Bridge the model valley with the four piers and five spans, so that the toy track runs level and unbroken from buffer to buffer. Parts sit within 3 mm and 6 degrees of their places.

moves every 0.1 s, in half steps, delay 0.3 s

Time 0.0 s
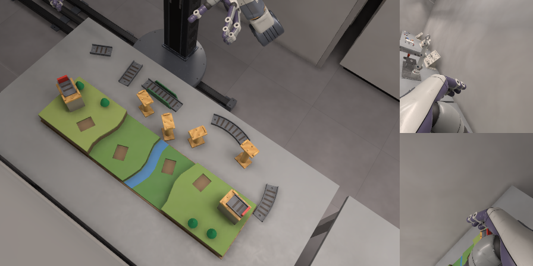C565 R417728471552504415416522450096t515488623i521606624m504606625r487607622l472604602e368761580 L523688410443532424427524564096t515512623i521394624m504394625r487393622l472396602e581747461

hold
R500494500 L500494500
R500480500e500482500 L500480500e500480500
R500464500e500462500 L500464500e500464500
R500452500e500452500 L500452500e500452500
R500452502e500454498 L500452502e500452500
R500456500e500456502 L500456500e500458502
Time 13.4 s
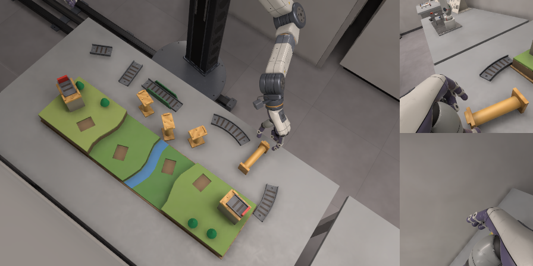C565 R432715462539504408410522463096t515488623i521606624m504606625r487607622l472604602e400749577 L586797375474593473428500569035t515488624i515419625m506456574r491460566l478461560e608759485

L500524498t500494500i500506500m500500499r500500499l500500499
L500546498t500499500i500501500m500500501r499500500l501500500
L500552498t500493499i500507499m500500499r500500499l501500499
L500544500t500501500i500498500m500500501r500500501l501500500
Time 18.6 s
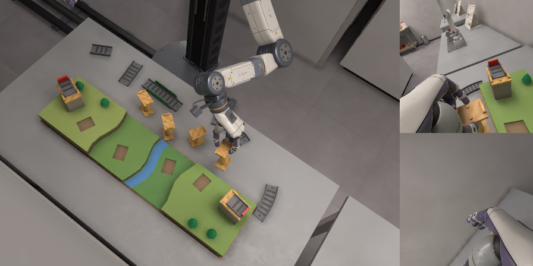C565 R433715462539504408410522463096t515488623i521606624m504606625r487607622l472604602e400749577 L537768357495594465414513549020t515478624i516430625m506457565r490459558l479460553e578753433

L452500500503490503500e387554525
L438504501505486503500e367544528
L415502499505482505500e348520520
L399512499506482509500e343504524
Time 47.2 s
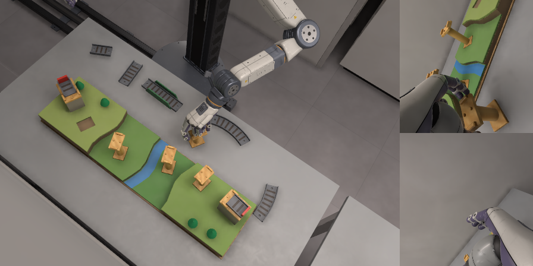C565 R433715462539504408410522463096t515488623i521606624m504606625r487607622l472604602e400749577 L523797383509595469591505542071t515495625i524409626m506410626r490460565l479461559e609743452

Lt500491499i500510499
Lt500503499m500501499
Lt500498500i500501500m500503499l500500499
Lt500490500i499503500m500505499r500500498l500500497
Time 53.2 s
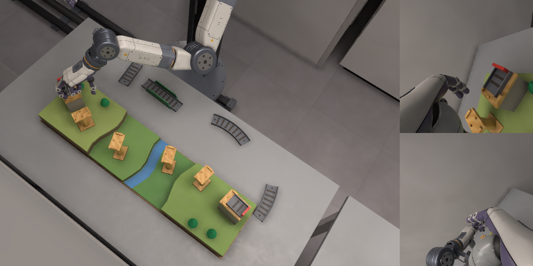C565 R433715462539504408410522463096t515488623i521606624m504606625r487607622l472604602e400749577 L423768406495596474598509517075t515498625i524408625m506408626r490460566l478461560e522756434

L505450552500540508500
L504460555500540506500
L504480555499540504500
L504506555499540504500
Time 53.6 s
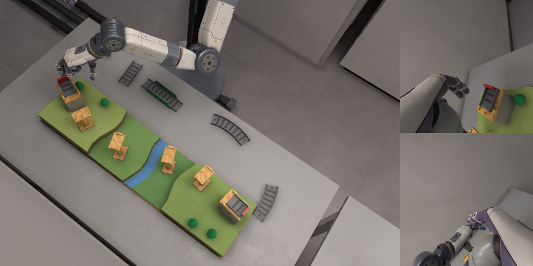C565 R432715462539504408410522463096t515488623i521606624m504606625r487607622l472604602e400749577 L423758417483596478598515489075t515498625i524408625m506408626r490460566l478461560e525755432

L506532554497538505500
L504548557497540503500
L504554557495540503500
L504554557494540501500
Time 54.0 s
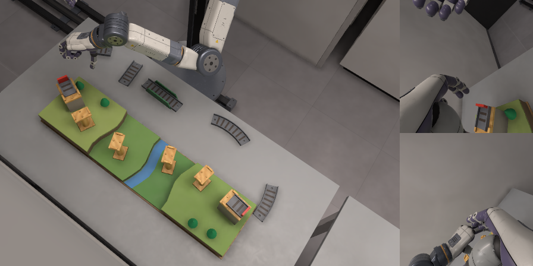C565 R432715462539504408410522463096t515488623i521606624m504606625r487607622l472604602e400749577 L424755428474595482591518462075t515498625i524408625m506408626r490460566l478461560e526755431

L504554557494538501500
L502554557496538499500
L502554557495540497500
L502554557495540497500
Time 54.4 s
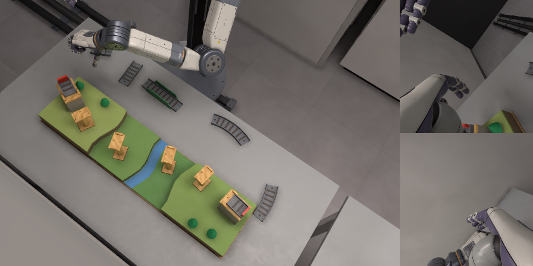C565 R432715462539504408410522463096t515488623i521606624m504606625r487607622l472604602e400749577 L425766440468594486576517438075t515498625i524408625m506408626r490460566l478461560e530758433

L502554557493540498500
L502554557493540496500
L502552555495540495500
L502552555494540493500
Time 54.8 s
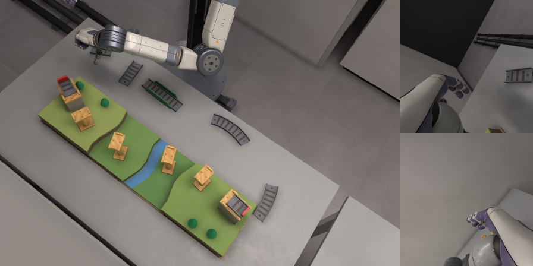C565 R432715462539504408410522463096t515488623i521606624m504606625r487607622l472604602e400749577 L425777452466594492557514419075t515498625i524408625m506408626r490460566l478461560e529761436

L502554557494540493500
L502554557494538493500
L502552555496538493500
L502552555496538493500
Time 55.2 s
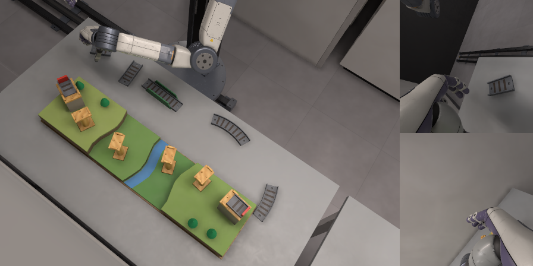C565 R433715462539504408410522463096t515488623i521606624m504606625r487607622l472604602e400749577 L426789465468595497529507404075t515498625i524408625m506408626r490460566l478461560e523762440

L502552555496540493500
L501552551499536494500
L502552541499528496500
L503540526499518496500
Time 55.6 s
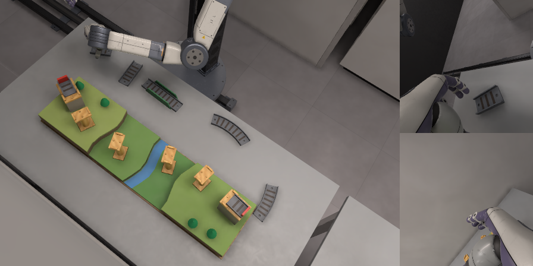C565 R433715462539504408410522463096t515488623i521606624m504606625r487607622l472604602e400749577 L426800477473596503502503400075t515498625i524408625m506408626r490460566l478461560e516762444

L501522512
L499504502
hold
hold
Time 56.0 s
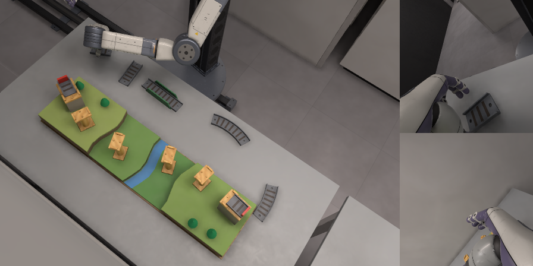C565 R432715462539504408410522463096t515488623i521606624m504606625r487607622l472604602e400749577 L427808483476597506488503401075t515498625i524408625m506408626r490460566l478461560e512762448

L500516500499500502500t500496500i500505500m500505500
L498532500
L498536500i500505500m500505500
L498528500t500497500i500505500m500505500
L500516500t500496500
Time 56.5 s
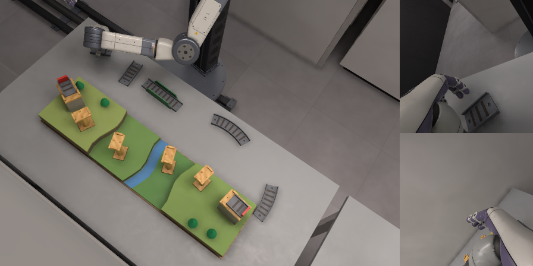C565 R433715462539504408410522463096t515488623i521606624m504606625r487607622l472604602e400749577 L426810483475597505487502401071t515496625i524411625m506410626r490460566l478461560e511762448

L500506500
Lt500501500i500501500
Lt501496500i500504500m500503499r500500499l500500499
Lt501490500i499507500m500506499r500500497l501500497
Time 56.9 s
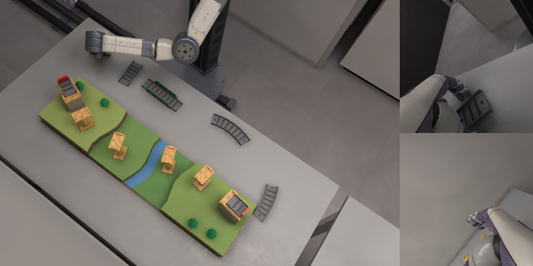C565 R432715462539504408410522463096t515488623i521606624m504606625r487607622l472604602e400749577 L426814483475597505487502401061t515492625i524416625m506416626r490460566l478461560e511763450

Lt501487499i499508500m500507499
Lt501484498i499511499m500509499r500500497
L499490494500496502500t501485498i500512499m500510499r500500497l501500497
L499470488500492502500t500487498i500511499m500510499
L498450476501482504500t500487497m500510498r500500497
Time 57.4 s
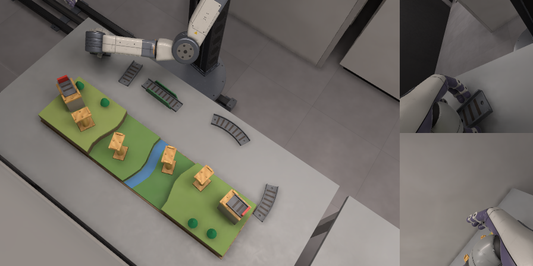C565 R433715462539504408410521463096t515488623i521606624m504606625r487607622l472604602e400749577 L426814483475597505488502401045t516482624i523421625m506423625r490460563l479461557e511763450

L499442463501472506500t500484497i499509499m500510498r500500497l500500498
L498444453503464505500l500500498
L497448449506460507500t501483497r500499498l500499498
L495450450506460507500t501488498i500505499m500506498r500499498l500499498
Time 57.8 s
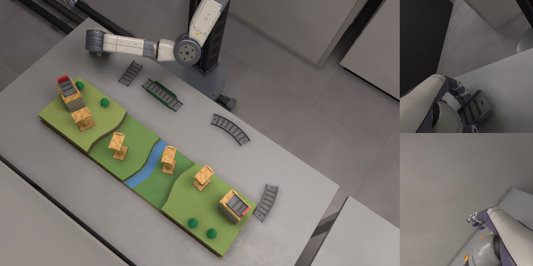C565 R432715462539504408410522463096t515488623i521606624m504606625r487607622l472604602e400749577 L426809480474596504494502400039t516480624i524426625m506426625r490460561l479461555e513763448

L495450450506460507500
L494448452506462507500r499499499l500499499
L495448450506460507500
L495448450506460507500
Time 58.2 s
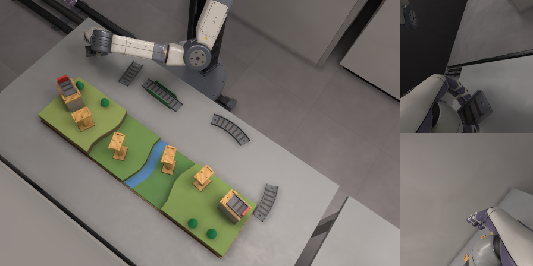C565 R432715462539504408410522463096t515488623i521606624m504606625r487607622l472604602e400749577 L425798470469595499520506402039t515481624i523427625m507427625r491459558l479460552e521764443

L495450450507462504500t501488498r500498499l500499499
L495450450507462504500
L495448448507460504500e511500495
L495448450509460502500
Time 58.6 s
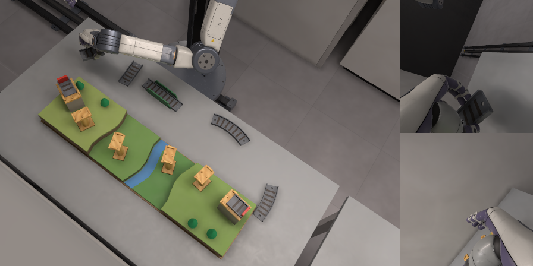C565 R432715462539504408410522463096t515488623i521606624m504606625r487607622l472604602e400749577 L424788460465594494546511412040t516481624i524426625m507426625r490459557l478459551e527763440

L493448448509460502500
L493446448506462500500
L493446448506462500500
L493448450508460498500
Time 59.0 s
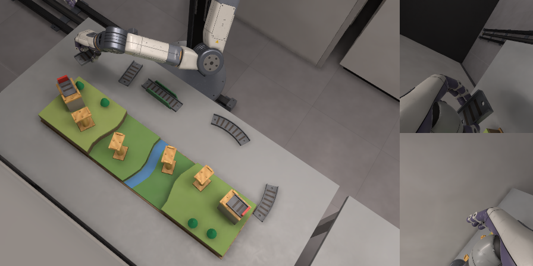C565 R432715462539504408410522463096t515488623i521606624m504606625r487607622l472604602e400749577 L423777449466593490568517428040t516481624i524426625m507427625r490457556l478458551e530763438

L493450450508460498500
L493448450507462496500
L493448450505462495500
L491452451505460495500
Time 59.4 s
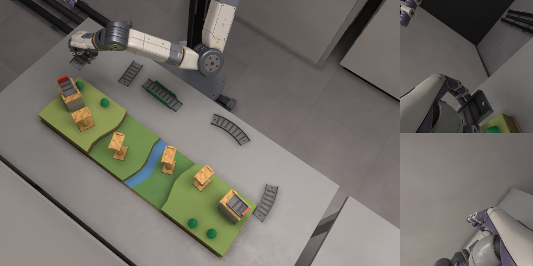C565 R432715462539504408410522463096t515488623i521606624m504606625r487607622l472604602e400749577 L422766439469594486584521451040t516481624i524426625m507427625r490457556l478458551e529761436

L491460451504460493500
L491478451504460493500
L491504451502462491500
L492530453502460491500t502487497i499506499m499507498
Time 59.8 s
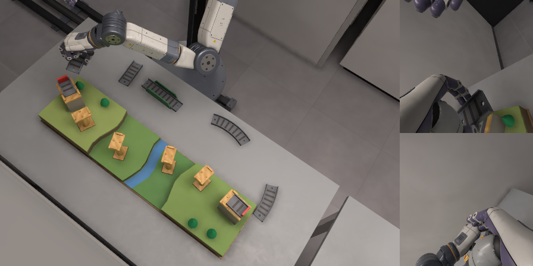C565 R432715462539504408410522463096t515488623i521606624m504606625r487607622l472604602e400749577 L420755427477596483596519480040t516481624i524426625m507427625r490457556l478458551e522756433

L492544453501460489500t502488498
L492548453499462490500t502486497
L492548453498462490500t501484497i499507499m500508498
L492548453498462490500t501482497i499508499
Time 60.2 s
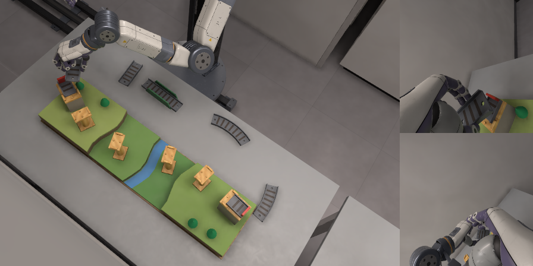C565 R432715462539504408410522463096t515488623i521606624m504606625r487607622l472604602e400749577 L419757417488597481599513508039t516481624i524426625m506427625r490457556l478458551e518754434

L492550453497462488500
L493550456495464489500m500509498e480488501
L494550467494472491500t500483496e487488497
L496538476495482495500e493494498
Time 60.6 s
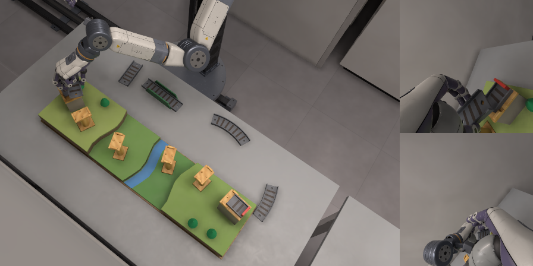C565 R433715462539504408410522463096t515488623i521606624m504606625r487607622l472604602e400749577 L418766409499598479595507530039t517481624i523426625m506427625r490457556l478458551e515755436

hold
L500504498t500489498i500506499m499507498
hold
hold
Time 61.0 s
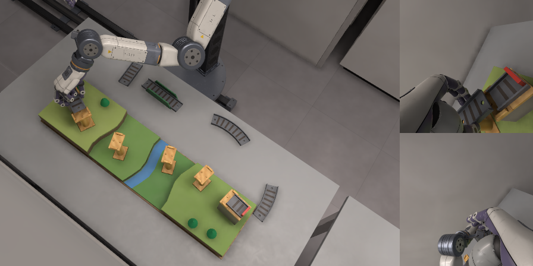C565 R432715462539504408410522463096t515488623i521606624m504606625r487607622l472604602e400749577 L417775401510597477587503549039t517480624i523426626m507427625r490457556l478458551e512753436

L499508502500502500500t499488498
L499514504498506499500
L499516504
L499514502
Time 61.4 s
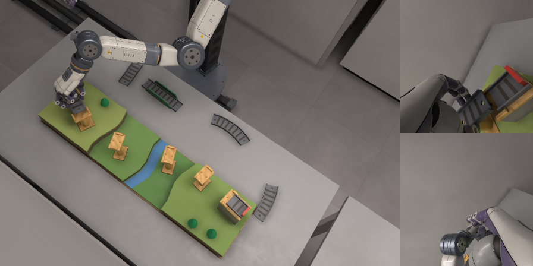C565 R432715462539504408410522463096t515488623i521606624m504606625r487607622l472604602e400749577 L417776401510597477587503549039t517481624i523426626m506427625r490457556l478458551e512753436

L500516502
L500516502
L500510500
Lt500487498
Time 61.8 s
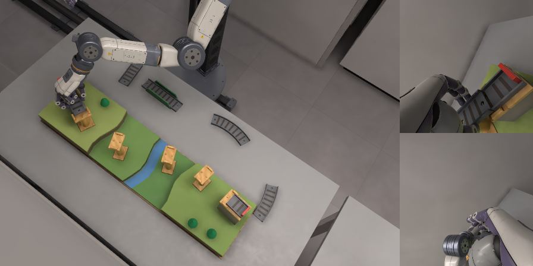C565 R432715462539504408410522463096t515488623i521606624m504606625r487607622l472604602e400749577 L417779402510596475588503547039t516481624i523426626m506427625r490457556l478458551e513754437

hold
Lt500488498
Lt501487498
Lt500493499i500503500m500504499
Lt500499500i500500501m500501500
Lt500502500i500498500m500498500
Lt500504500i500496500m500496500
Lt500510500i500489499m500489500r500501502l500501501
Lt500510500m500489500r500503503l501502505
Lt500507500m500493500r500502506l500501504
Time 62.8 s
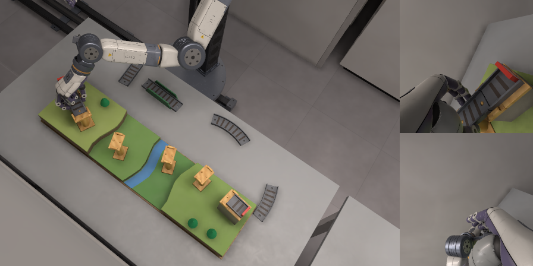C565 R433715462539504408410522463096t515488623i521606624m504606625r487607622l472604602e400749577 L417781402510596475588503547043t516483624i523425626m506425625r490457556l478458551e513754437

Li500498500r500501504l501502504
Ll500501504
Lr500500502l501501504
L502488501t500499500r500500502
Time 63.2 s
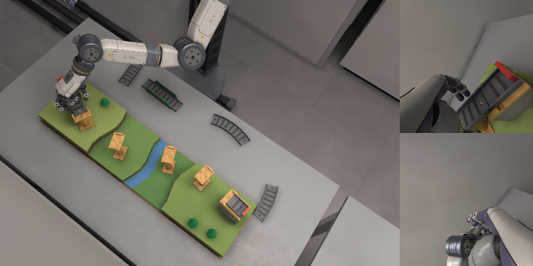C565 R432715462539504408410522463096t515488623i521606624m504606625r487607622l472604602e400749577 L417781402510596475588503547062t515492624i523415625m506415625r490460559l478460554e513754437

L503466503502502501500r500500502
L512448515503510505500r500500502l500500501
L529440534504520509500r500500502
L544460553503530514500r500500502
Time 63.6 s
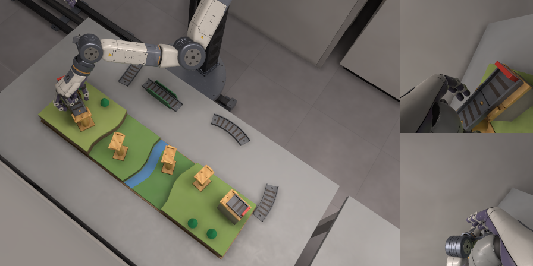C565 R432715462539504408410522463096t515488623i521606624m504606625r487607622l472604602e400749577 L417780402510596475588503547063t515492624i523414625m506415625r490459563l479461558e513754437

L550496559504534516500
L554530567504536516500
L557548568503538514500
L558556572501540512500
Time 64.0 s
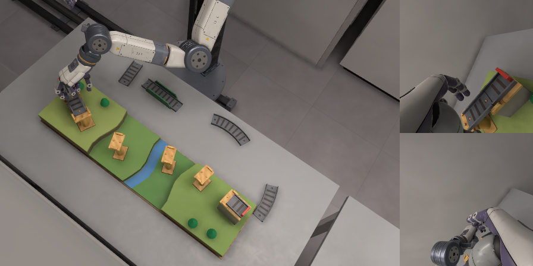C565 R432715462539503408410522463096t515488623i521606624m504606625r487607622l472604602e400749577 L422770408501597477593507536062t516492624i523414625m506415625r490460565l479461559e520756435

L558560574500540508500
L558560574497540505500
L559562576496540501500
L557562576495538495500
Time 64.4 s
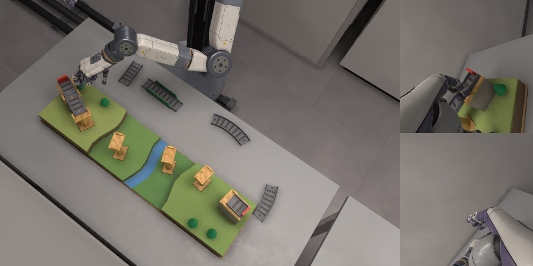C565 R432715462539504408410522463096t515488623i521606624m504606625r487607622l472604602e400749577 L432778422486597480598517511062t516492624i523414625m506415625r490459566l479461559e540764437

L557562576492538492500
L554560575491538488500
L554560575492538485500
L548556566494532485500
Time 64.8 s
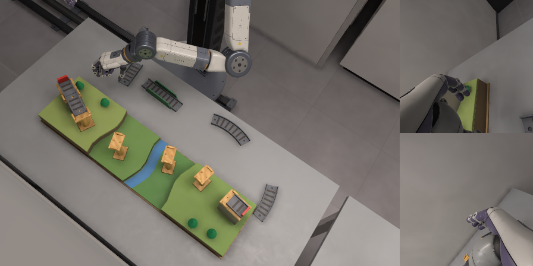C565 R433715462539504408410521463096t515488623i521606624m504606625r487607622l472604602e400749577 L445791439480596481597516480062t516492624i523414625m506415625r490459566l479461559e559765439

L536554551495524487500
L525542533498516490500
L512522515
L503504503500502498500
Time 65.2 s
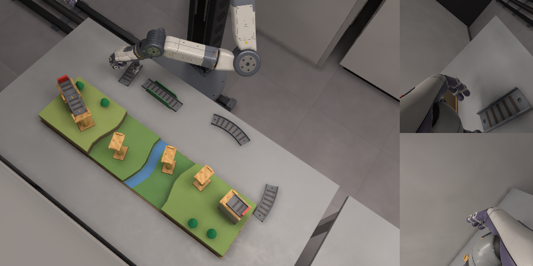C565 R433715462539504408410522463096t515488623i521606624m504606625r487607622l472604602e400749577 L456803453484597480590506456062t516492624i523414625m506415625r490459566l479461559e565765440

hold
hold
hold
hold
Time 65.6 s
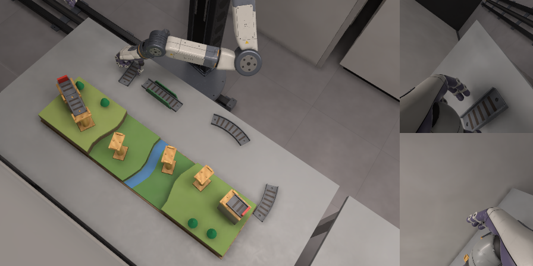C565 R432715462539504408410522463096t515488623i521606624m504606625r487607622l472604602e400749577 L458807456486597480588503452062t516492624i523414625m506415625r490459566l479461559e566765440

L498518500t500497500i500501500m501501500
L496536499t500492500i500504500m500504500r500500499l500500499
L498542500t500497500i500501500m500502500r500501500l501500500
L500532500t500491499i500505500m500505499r500500498l500500499
Lt499503500i501500500m500499500r500500501l500500501
